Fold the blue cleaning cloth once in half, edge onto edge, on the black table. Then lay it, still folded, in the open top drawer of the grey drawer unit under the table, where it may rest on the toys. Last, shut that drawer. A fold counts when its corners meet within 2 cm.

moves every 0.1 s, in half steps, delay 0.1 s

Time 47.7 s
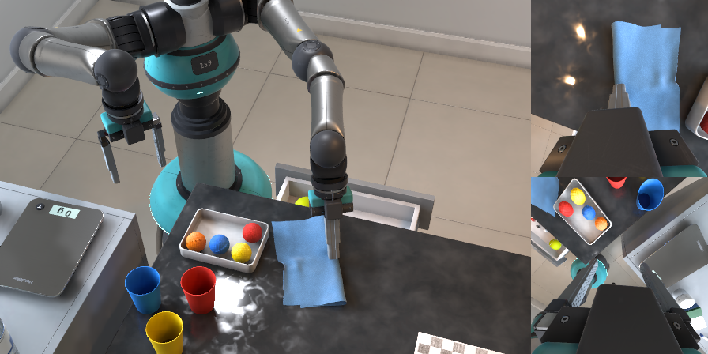C546 R432742484500600501411500455080e384702527 L525793470506594466401502488000e517736558

L509500501
L504500501
hold
L500500500
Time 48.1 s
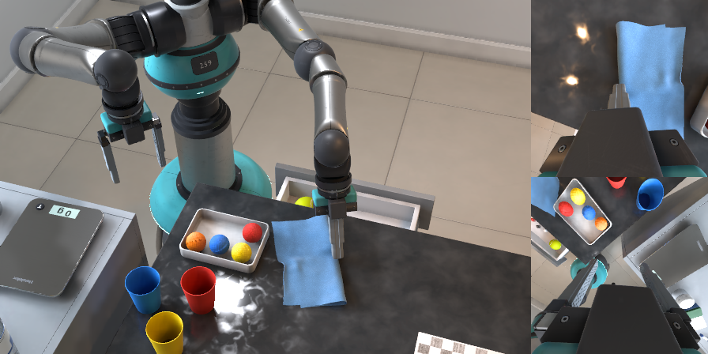C546 R432742484500600501411500455080e384702527 L527792470507594466401502488000e518737558

L497498500
L496484499
L491470496498500499510
L471470492496502499509
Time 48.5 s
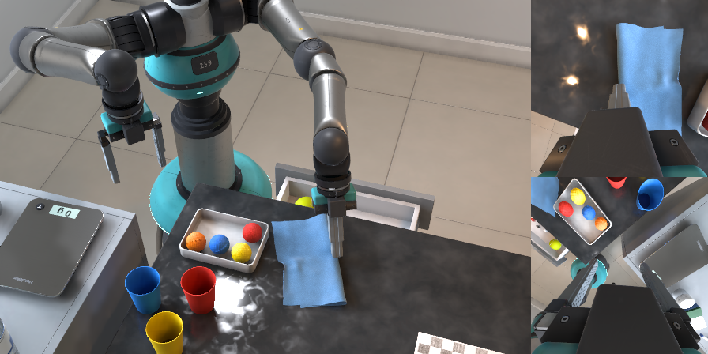C546 R432742484500600501411500455080e384702527 L526790470507594466401502488000e518736558

L454480489497502498516e488482496
L442492485497500498500e475486490
L434498482497500498513
L433502483498502496500
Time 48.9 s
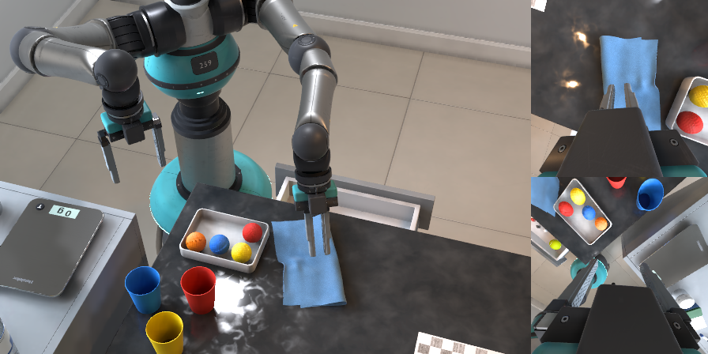C546 R432742484500600501411500455080e384702527 L516787467508593463401504488021e515732557

L436502483498502496505
L446510485497500498500
L461518489
L476526492497500500500
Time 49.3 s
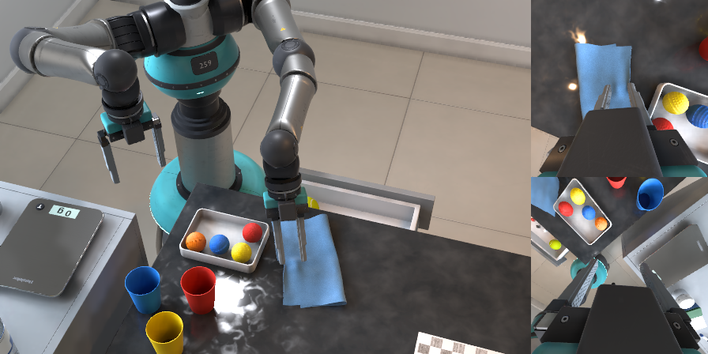C546 R432742484500600501411500455080e384702527 L503788464510592461401506489030e507733555

L482526494
L492518497
hold
hold
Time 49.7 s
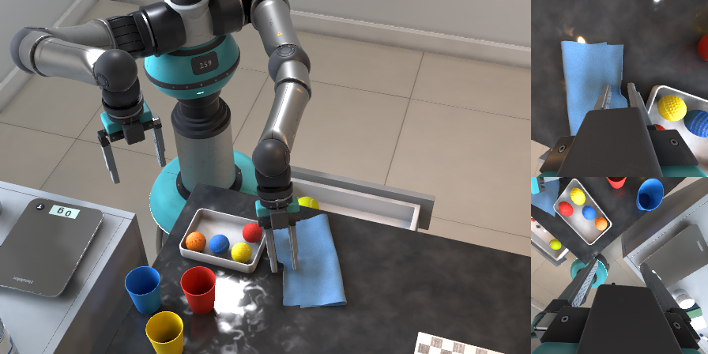C546 R432742484500600501411500455080e384702527 L500793463510591461401505489030e504736554

L500498500500502500470
hold
L500500500500500500500
hold
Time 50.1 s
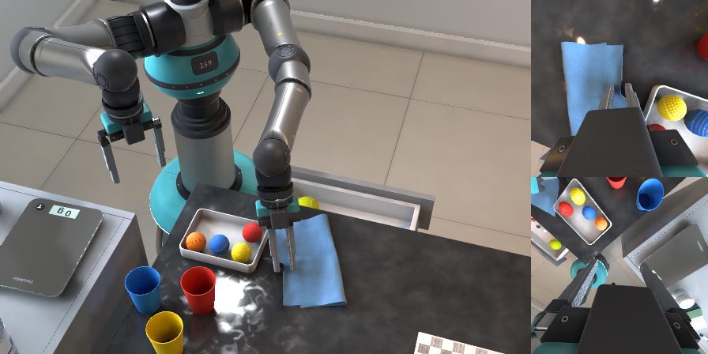C546 R432742484500600501411500455080e384702527 L500792463509591461401505490016e504736554

hold
hold
hold
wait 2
L504496501500500493500
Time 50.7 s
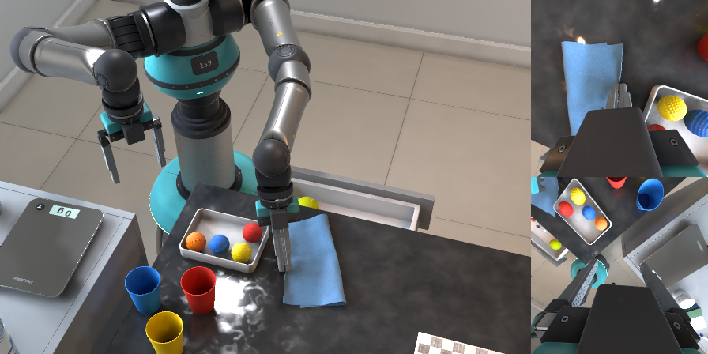C546 R432742484500600501411500455080e384702527 L500792463509591461401505489002e504736554

L510490503501500486500
L516486505502500477500
L527486507505500469500
L535488506506500465500
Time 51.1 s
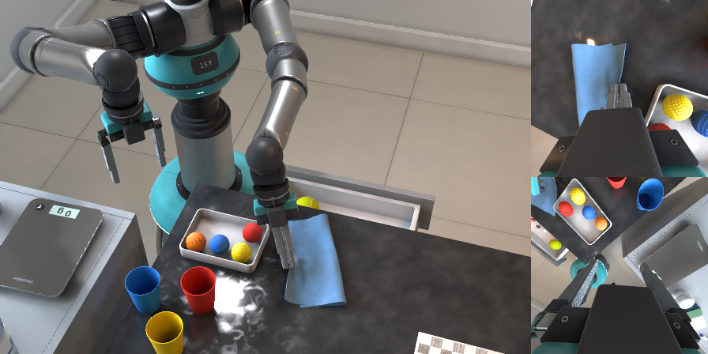C546 R432742484500600501411500455080e384702527 L503790464521590461402518490002e503735554

L538492506503500465500
L532496504503498472500
L525498503501498481500
L510500503501500491500
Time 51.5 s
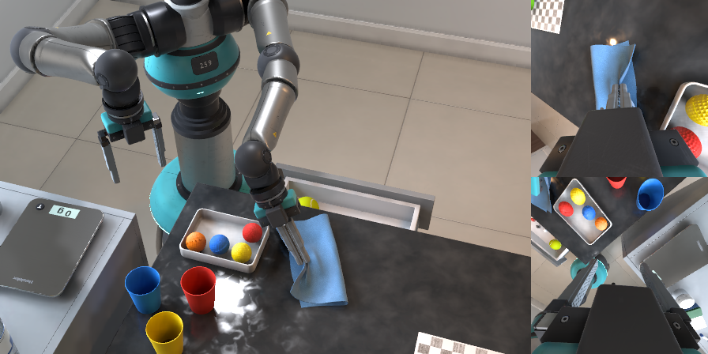C546 R432742484500600501411500455080e384702527 L510789465541584464409540490002e499734553

hold
hold
L500500500
hold
L503500502
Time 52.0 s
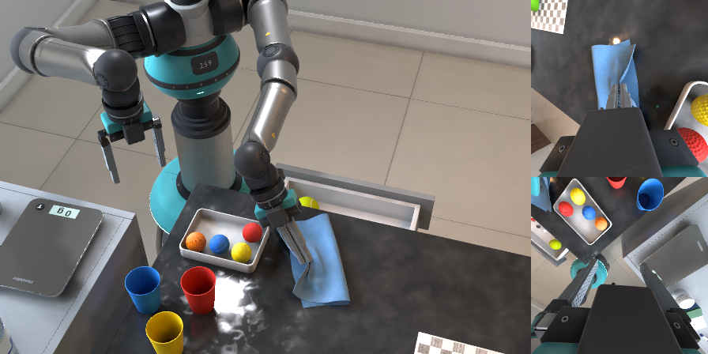C546 R432742484500600501411500455080e384702527 L511789465543583464410542490002e498735553

L514500505
L524498508
L527498510
L527498510e530484507
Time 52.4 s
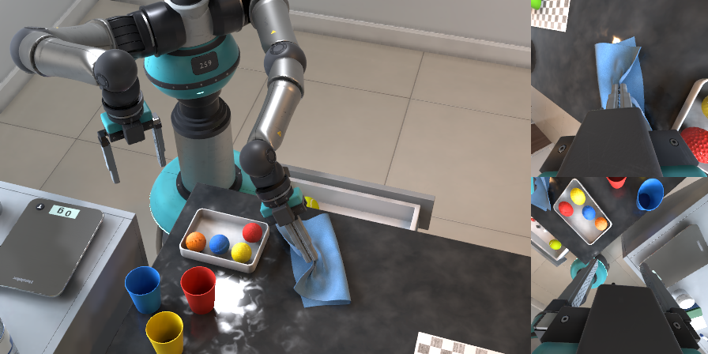C546 R432742484500600501411500455080e384702527 L515788466543583464410542490002e502734553

L518498506
hold
hold
hold
L502490501
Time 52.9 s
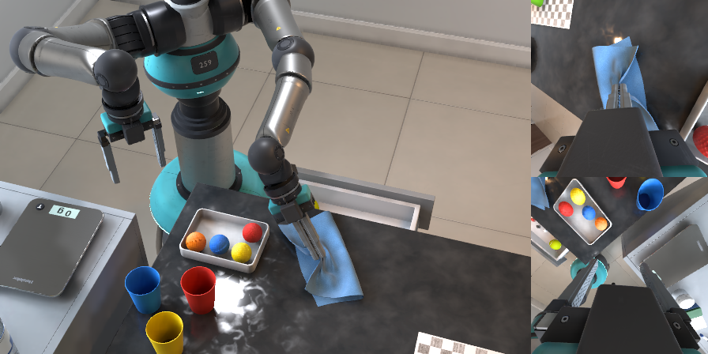C546 R432742484500600501411500455080e384701527 L518788467543583464410542490002e506732555

L506478499
L513474499
L519476501
L523482502
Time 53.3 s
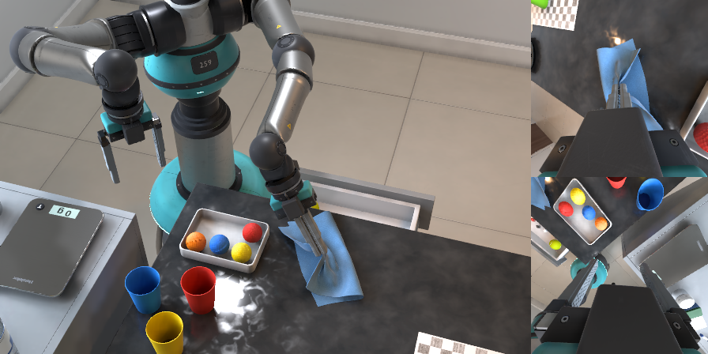C546 R432742484500600501411500455080e384701527 L519785467543583464410542490002e507730555

L523486502
L513492502
L504498501
hold
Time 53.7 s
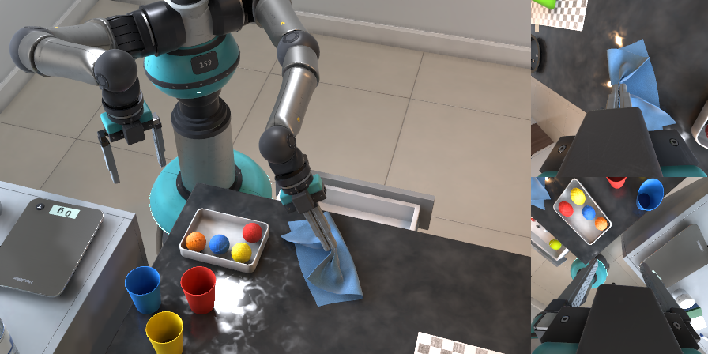C546 R432742484500600501411500455080e384701527 L523781468542583464410542490002e509728556

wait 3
L502500501
L506502502499498504500
L512502501496496512500
L520506503495494521500
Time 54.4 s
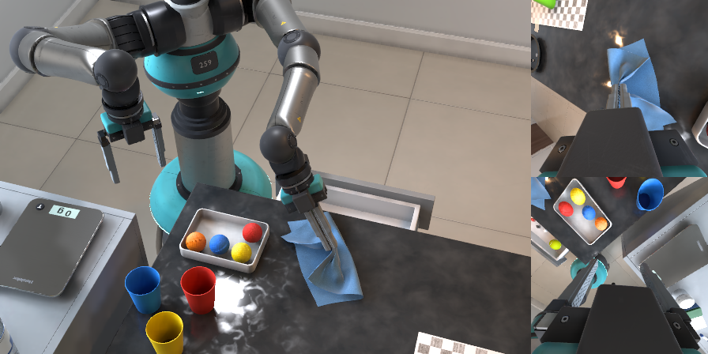C546 R432742484500600501411500455080e384701527 L524782468542584464409541490002e510729556

L526510504493492527500
L531510505492490531500
L532510504491490536500
L532508504491490536500
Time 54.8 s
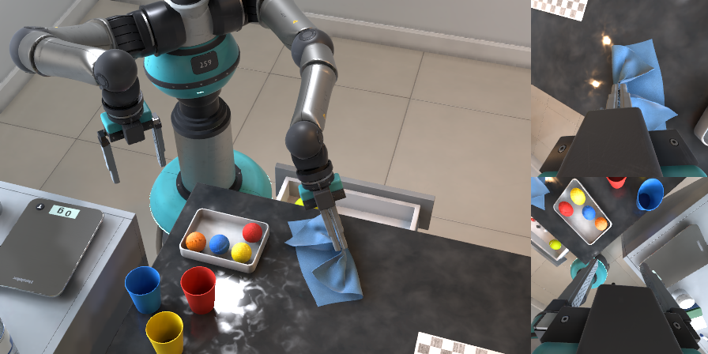C546 R432742484500600501411500455080e384701527 L529783469528588462404523482002e518730559

L534508505491492533500
L538508506489494532500
L542508506485496531500
L544504507483498530500
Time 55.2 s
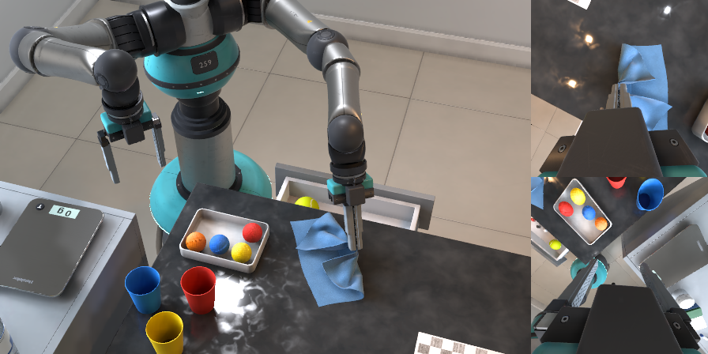C546 R432742484500600501411501455080e384701527 L537785470507590457403496476002e526733563

L543502509484498528500
L541504508487498525500
L537506507487498521500
L539506508489496515500
